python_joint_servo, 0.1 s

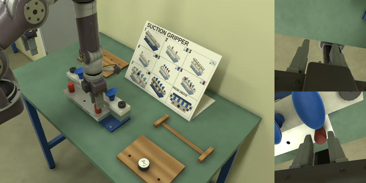R joints -6 62 -2 120 -85 0 -78, 386 -152 137, -1 0 -100, -19 -98 0, 31. L joints 13 21 43 107 0 10 -12, 349 253 212, 0 0 -100, 0 -100 0, 44. Torso joints 934. Base. Camera -35 -786 838, 54 53 -65, 70 -71 0
right.servo_j([-0.111, 1.076, -0.030, 2.101, -1.488, 0.001, -1.356])
right.gripper.move(0.031)
left.servo_j([0.219, 0.358, 0.746, 1.864, -0.002, 0.171, -0.212])
left.gripper.move(0.044)
torso.move(0.934)
base.move(0.000, 0.000, 0.000)

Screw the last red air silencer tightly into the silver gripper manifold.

right.servo_j([-0.113, 0.970, 0.226, 1.947, -1.484, 0.001, -1.351])
left.servo_j([0.219, 0.357, 0.746, 1.865, -0.002, 0.170, -0.212])
